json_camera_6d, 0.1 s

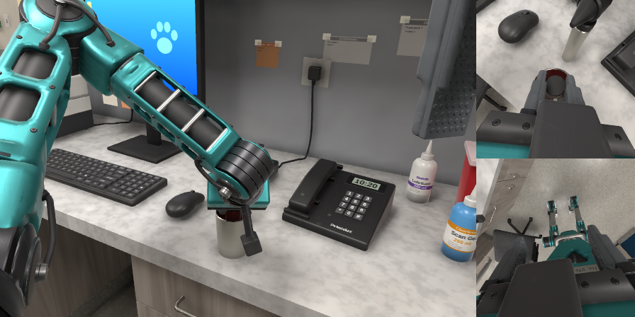R 124 -4 135, -2 92 39, 30 37 -88, 94. L -9 88 637, -8 35 93, 100 1 8, 29. Camera 423, 2 -92 -39
{"right": {"position": [0.124, -0.004, 0.135], "rotation": [0.953, -0.096, 0.287, 0.302, 0.375, -0.877], "gripper": 0.094}, "left": {"position": [-0.009, 0.088, 0.637], "rotation": [-0.015, -0.935, 0.354, 0.997, 0.014, 0.079], "gripper": 0.029}}

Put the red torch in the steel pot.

{"right": {"position": [0.124, -0.004, 0.135], "rotation": [0.953, -0.096, 0.288, 0.302, 0.375, -0.877], "gripper": 0.094}, "left": {"position": [-0.009, 0.088, 0.637], "rotation": [-0.009, -0.935, 0.355, 0.996, 0.022, 0.083], "gripper": 0.044}}
